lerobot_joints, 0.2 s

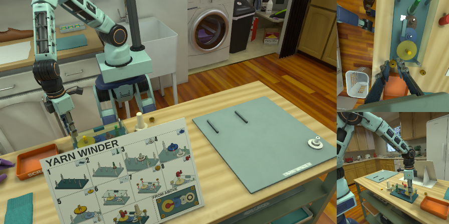R joints 65 38 37 104 -30 48 -129, 419 -293 89, 0 0 -100, 90 43 0, 23. Torso joints 380. Base. Camera 1272 -154 740, -75 25 -61, 36 93 -6
{"j1.pos": 65.0, "j2.pos": 38.0, "j3.pos": 36.8, "j4.pos": 104.1, "j5.pos": -29.7, "j6.pos": 48.0, "j7.pos": -129.0, "grip.pos": 17, "t1.pos": 379.9, "forward.pos": 0.0, "left.pos": 0.0, "turn_left.pos": 0.0}

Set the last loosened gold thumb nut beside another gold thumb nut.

{"j1.pos": 69.1, "j2.pos": 40.3, "j3.pos": 42.8, "j4.pos": 104.1, "j5.pos": -35.1, "j6.pos": 49.8, "j7.pos": -152.0, "grip.pos": 10, "t1.pos": 379.8, "forward.pos": 0.0, "left.pos": -0.2, "turn_left.pos": 0.0}
